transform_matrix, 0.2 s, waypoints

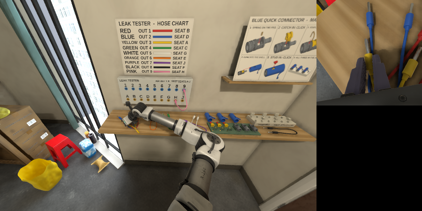R 821 182 874, 42 52 -74, 78 -63 0, 13. Base. Camera 259 -5 1365, 84 -5 -54, -6 -100 0
matrix: 0.470 0.776 0.419 0.821 0.577 -0.630 0.519 0.182 0.667 -0.002 -0.745 0.874; gripper: 0.013
base: 0.000 0.000 0.000

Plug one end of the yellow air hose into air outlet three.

matrix: 0.470 0.776 0.421 0.820 0.577 -0.631 0.519 0.178 0.668 -0.001 -0.744 0.901; gripper: 0.000
